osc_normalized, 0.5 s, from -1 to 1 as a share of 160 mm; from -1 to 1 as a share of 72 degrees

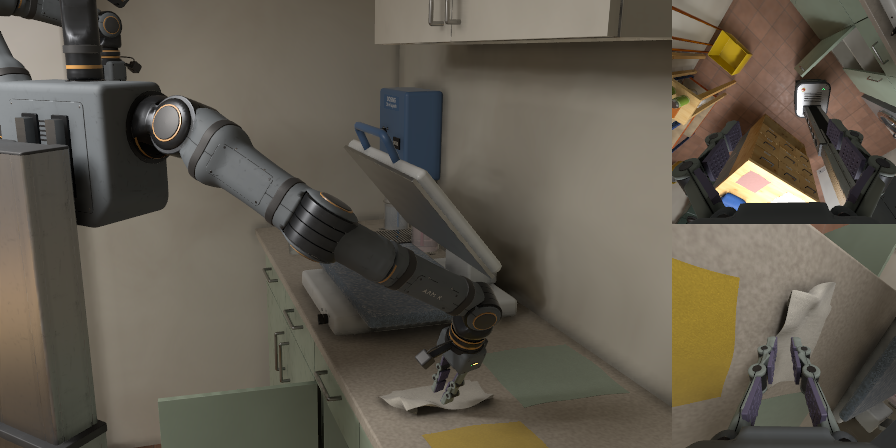R 330 -590 56, 26 35 -90, 43 80 43, 18. L 402 336 519, 0 0 -100, 0 -100 0, 106. Camera -775 -1001 685, 84 49 -25, 50 -86 -1

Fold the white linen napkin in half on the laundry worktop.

[0.009, 0.012, 0.021, -0.097, -0.001, 0.264, 0.66, 0.000, 0.000, 0.000, 0.000, 0.000, 0.000, -1.00]
